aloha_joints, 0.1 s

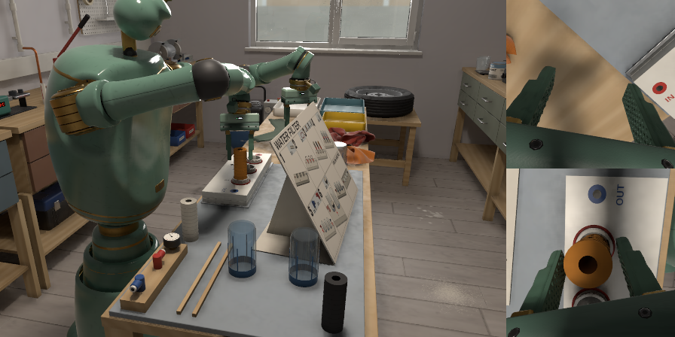R joints 116 -5 -100 95 -120 120 131, 403 29 132, 9 -33 -94, -97 -26 0, 50. L joints 91 51 -64 95 137 -138 33, 532 306 163, 0 0 -100, -87 -49 0, 68. Torso joints 254. Base. Camera 708 -1091 539, -22 91 -36, 97 23 0
[1.589, 0.888, -1.124, 1.654, 2.397, -2.410, 0.582, 0.61, 2.021, -0.084, -1.752, 1.661, -2.095, 2.095, 2.290, 0.45, 0.254, 0.000, 0.000, 0.000]

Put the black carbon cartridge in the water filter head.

[1.590, 0.888, -1.125, 1.654, 2.397, -2.410, 0.583, 0.61, 2.084, -0.086, -1.718, 1.652, -2.056, 2.136, 2.255, 0.45, 0.254, 0.000, 0.000, 0.000]
